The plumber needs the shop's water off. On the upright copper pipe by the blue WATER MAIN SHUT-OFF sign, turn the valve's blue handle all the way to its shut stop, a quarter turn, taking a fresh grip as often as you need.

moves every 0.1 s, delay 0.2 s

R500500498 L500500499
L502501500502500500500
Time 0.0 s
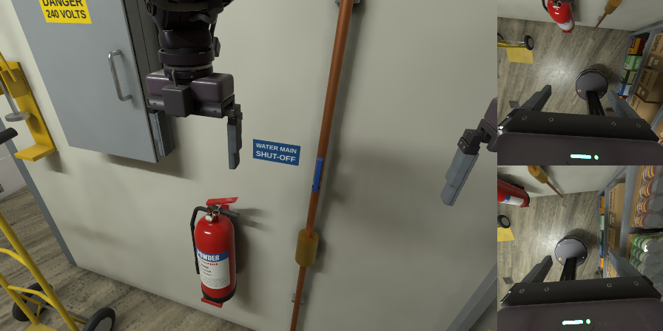C533 R579557314500600500595500468110e583494238 L481556343500600500595500468110e435493281

R500499499 L506504503504500499495
L511508507507500497500
L515511512510500496489
L519513515513500495500
L525515518516500494495e486515518
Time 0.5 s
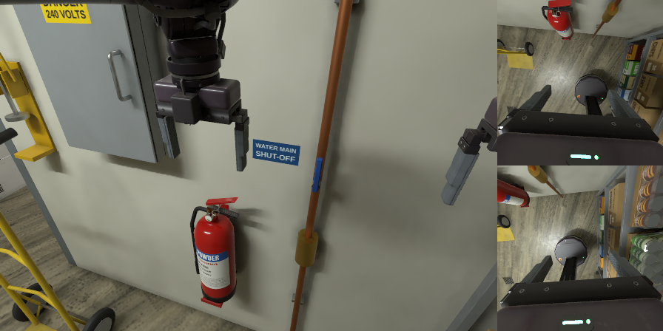C533 R579557314500600500595500468110e583494238 L484559346502600508595500468105e432495283

L527517519518500494500e487519523
L527516519518500494494e491520523
L527516520518500493500e495519522
L527516521518500493495e499518522
L527516521518500494500e504518523
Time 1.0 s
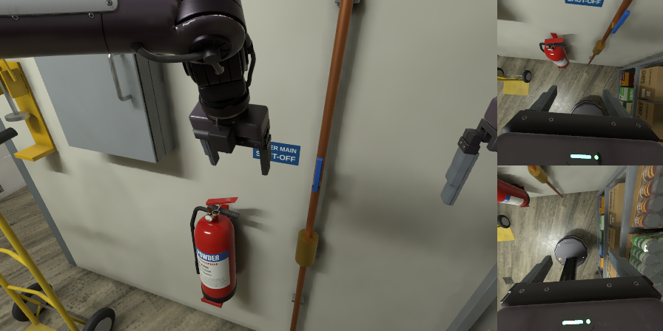C533 R579557314500600500595500468110e583494238 L498567356512592537595501469088e425503292

L527516521518500494494e507518522
R500500498 L527515520518501493500e509518521
L526515520519501494495e511519522
L526516521519500494500e515522523
L526517521518500494494e517526524
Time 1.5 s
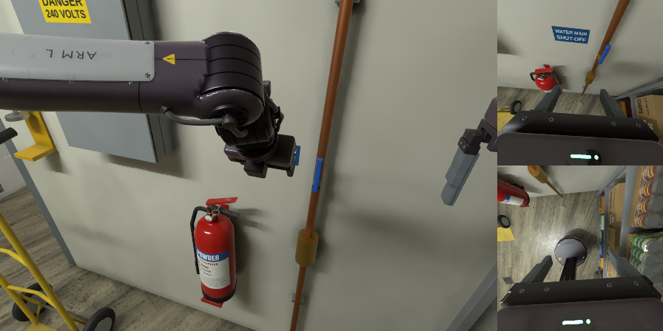C533 R579557314500600500595500468110e583494238 L513576369522573565595500468072e426513303

L526516520518500494500e516531525
L525515519519500494495e515535524
L525515518519501494500e515536521
L526515518518501494494e515536518
L526514517518500494500e518531514
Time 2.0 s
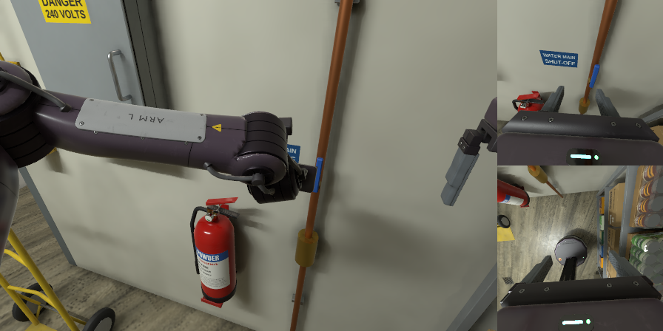C533 R579557314500600500595500468110e583494237 L527585380528544585595500468061e434527316

L526514517519500494497e526521510
L523514516517500495500
L519511513515500496500
L515507510512501496500
L511505506509501497500
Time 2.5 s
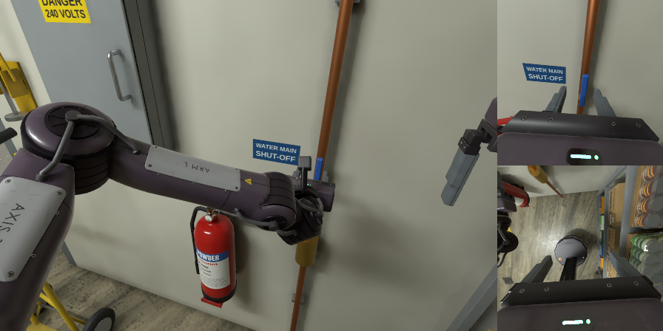C533 R579557314500600500595500468110e583494237 L540593390531512594595500469052e446540322

L506502503
L502501500502500500497
L499500499501500500497
hold
L499499499500500500497
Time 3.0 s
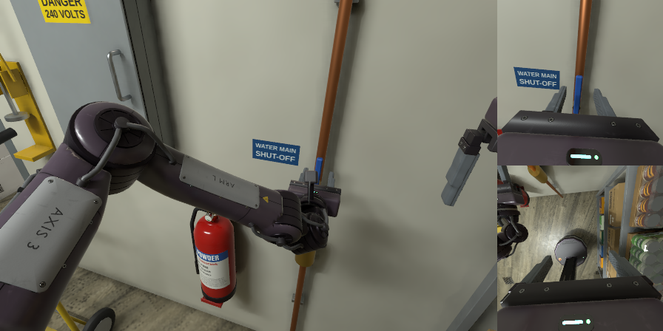C533 R579557314500600500595500468110e583494237 L545595393531500595595500469052e457540322

L500499499500500500497
hold
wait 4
L498498498
hold
hold
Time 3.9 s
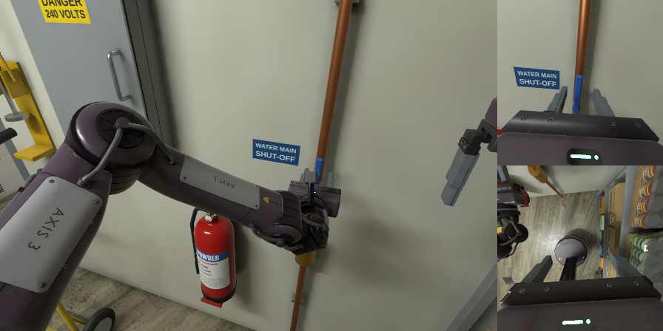C533 R579557314500600500595500468110e583494237 L545595393532500595595500468049e457540322

hold
L500500504
L501500510500500500495
L503500516e504510502
L505500520500500500491e503514503
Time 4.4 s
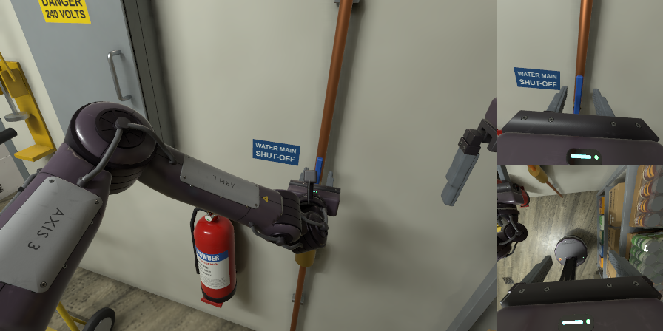C533 R579557314500600500595500468110e583494237 L545595395531500595595500469049e457540322

L505500521
L505499519
L504499514
L503498509
L502498505e501509501
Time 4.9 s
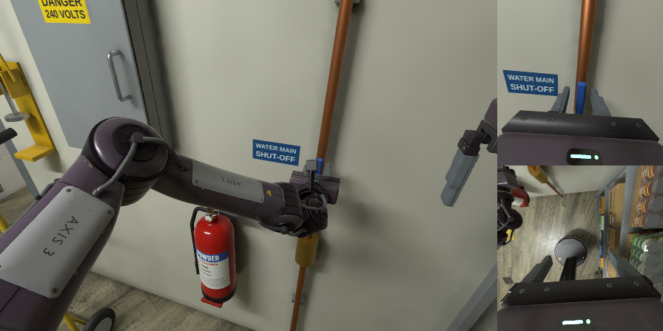C533 R579557314500600500595500468110e583494237 L547596406531500595595500469040e460546323

L500499503e499511502
hold
hold
hold
hold
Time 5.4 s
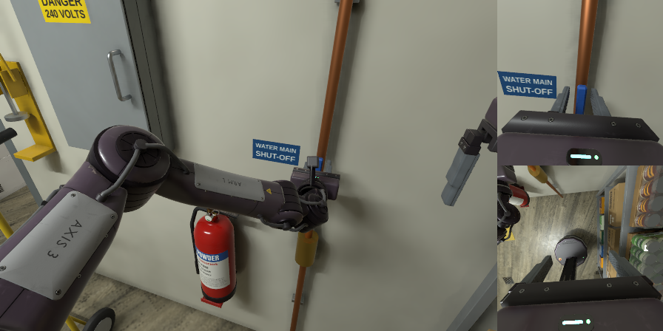C533 R579557314500600500595500468110e583494237 L548596408531500595595500469040e460549323

L499499499500500500460
hold
hold
hold
hold
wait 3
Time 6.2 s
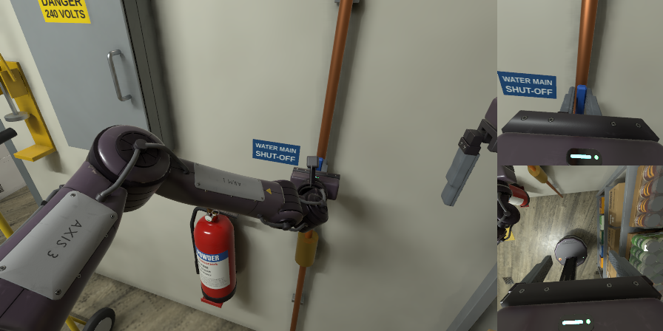C533 R579557314500600500595500468110e583494237 L549596408532500595595500468016e460548323

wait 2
L499499499501500502500
L501499498502500505500
L501499498502500506500
L501499498502500506500
L500499498502500505500
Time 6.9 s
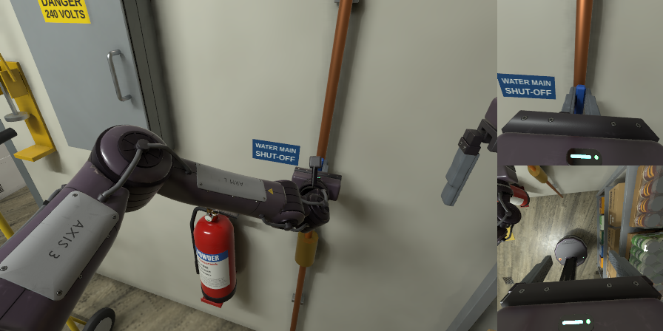C533 R579557314500600500595500468110e583494237 L549596408532500595595504468016e461548323

L499499498
hold
hold
L500499498501500504500
L502499497503500507500
L504500496504500510500
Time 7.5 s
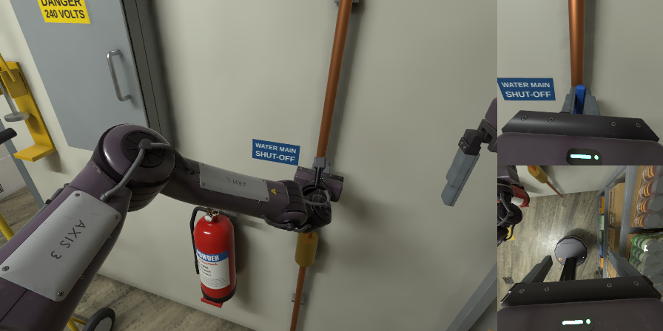C533 R579557314500600500595500468110e583494237 L550596408532500595594509468016e462548323

L506501496505500513500
L506502496505500514500
L506502496505500514500e517498495
L506503496505500514500e518499495
L505503496505500514500e511505498
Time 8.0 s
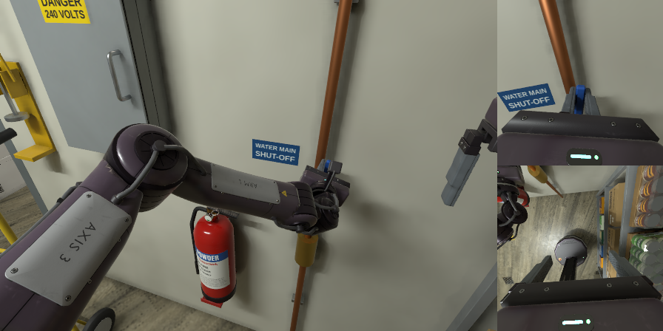C533 R579557314500600500595500468110e583494237 L554597407532500595590530469016e466547322

L505504497505500514500e510508499
L505504497505500514500e511507498
L505505497505500515500
L505505497506500515500
L504505497505500514500e509509499
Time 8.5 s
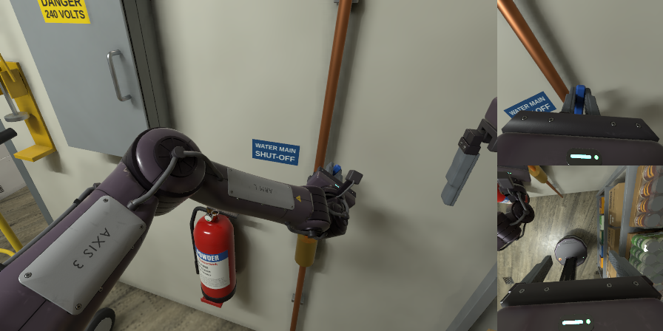C533 R579557314500600500595500468110e583494237 L559599405532500595579555473016e472548320

L503505497505500514500
L503505497505500514500
L502506497506500514500e510509498
L502506497506500514500e506511499
L501506497506500514500e505512500
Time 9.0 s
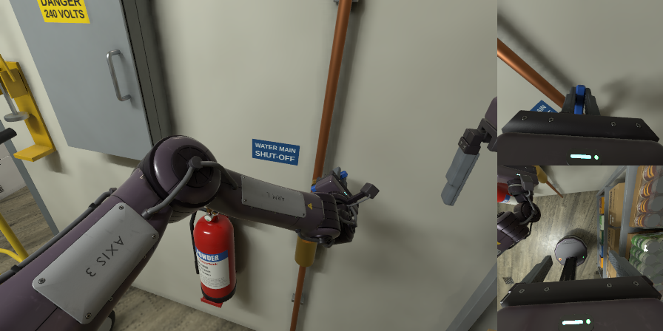C533 R579557314500600500595500468110e583494237 L562602404532501595562575479016e477550319

L501507497506500514500
L500507497506500514500
L499507498506500514500e507509497
L499507498506500514500e504512499
L498507498506500514500e503512499
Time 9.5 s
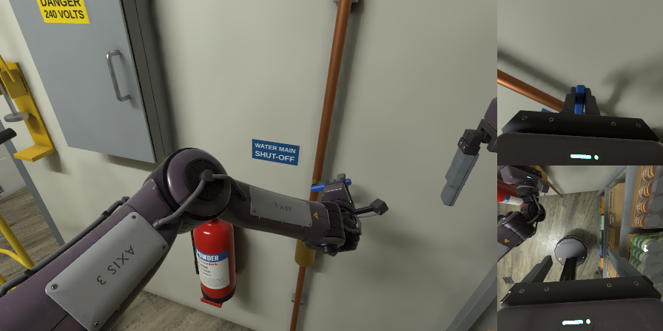C533 R579557314500600500595500468110e583494237 L565607403532501595540590486016e479554318

L497507499506500514500e505511499
L497507499506500514500e505510497
L496507499506500514500e505510499
L495505499505499511500e504510499
L495502500503499508500e502508500
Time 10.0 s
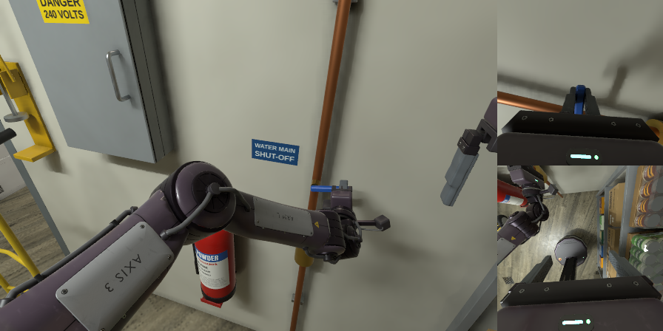C533 R578557314500600500595500468110e582494237 L566612402532500595516599494016e481558318

Le502505499
L494498500501499502500
hold
hold
L494499500502499503500
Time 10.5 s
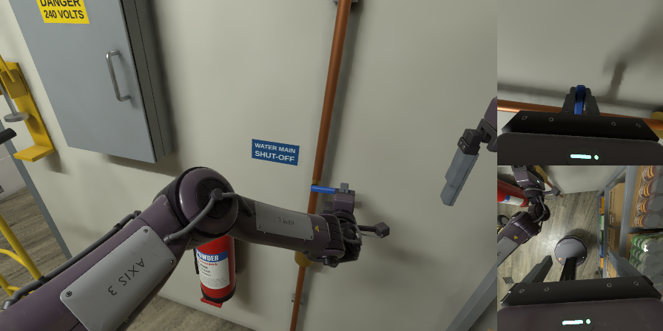C533 R578557314500600500595500468110e582494237 L566614402532500595506600497016e481560317

L494500499502500505500
L494501499503500506500e500506499
L494501500503499506500e500508501
L494500500502499505500e500506501
L494500500502499505500e500506500
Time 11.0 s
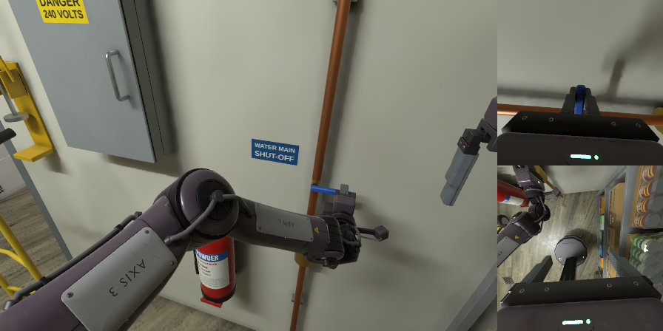C533 R578557314500600500595500468110e582494237 L566615402532500595500600500016e481561317

hold
hold
hold
hold
L494500499502500503529
hold
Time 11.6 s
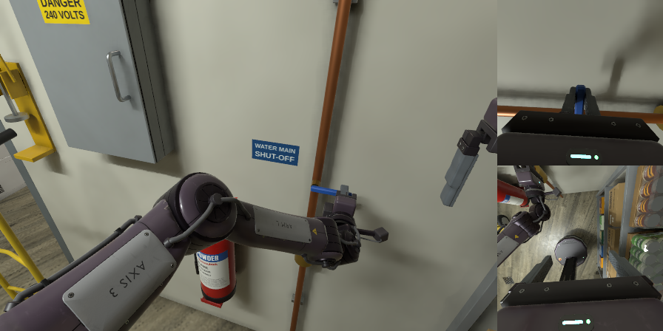C533 R579557314500600500595500468110e583494237 L567616402532500595498600501016e481563318

hold
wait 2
L497499498501500502500
hold
R500500499 L501499499
R500500499 L500499495500500500515
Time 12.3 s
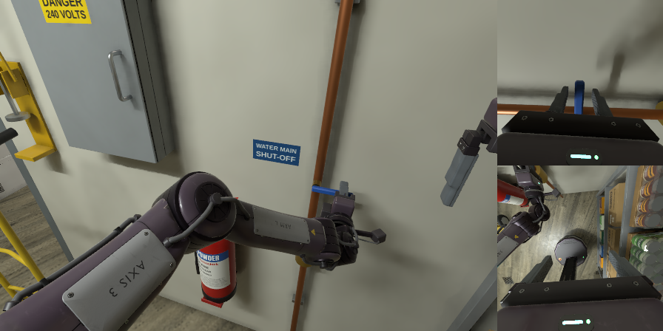C533 R579557314500600500595500468110e584494237 L566616402532500595495600502045e482563318

L496498489
L491498481500500500516
L487498474
L486499467500500500516
L486499461
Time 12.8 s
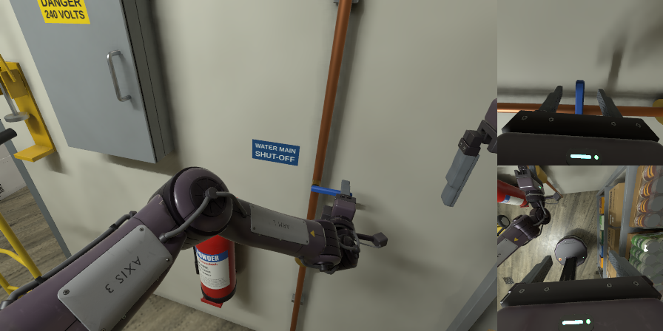C533 R579557314500600500595500468110e583494237 L564616398532500595495600502074e479560318

L486499458500500500521
L486498460
L487499465
L490499472
L493500482
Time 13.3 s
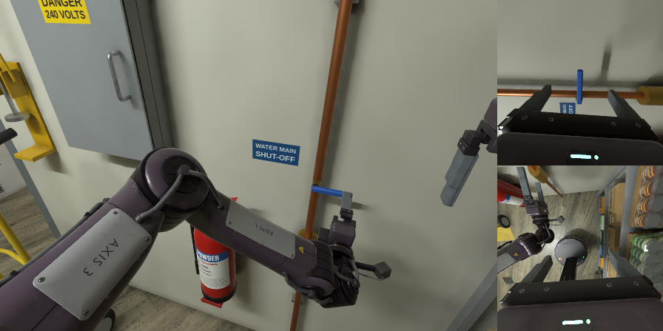C533 R579557314500600500595500468110e583494237 L558616377532500595494600501110e472555321

L496500492
hold
hold
hold
hold
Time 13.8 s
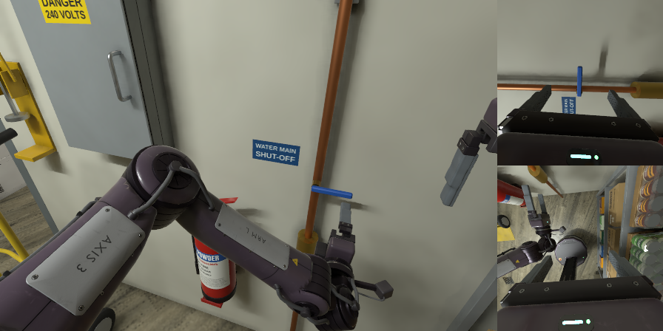C533 R579557314500600500595500468110e583494238 L555616369532500595494600502110e470555322

hold
hold
hold
hold
hold
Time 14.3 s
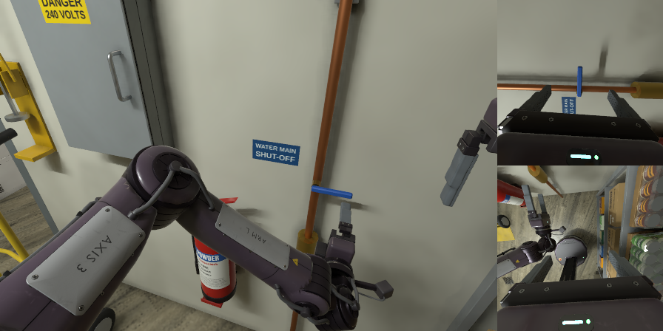C533 R579557314500600500595500468110e583494238 L555616369532500595495600502110e470555322

hold
hold
hold
hold
hold
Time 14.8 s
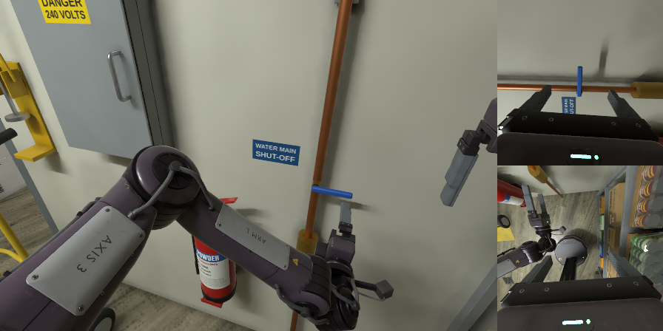C533 R579557314500600500595500468110e583494237 L555616369532500595495600502110e470555322

done
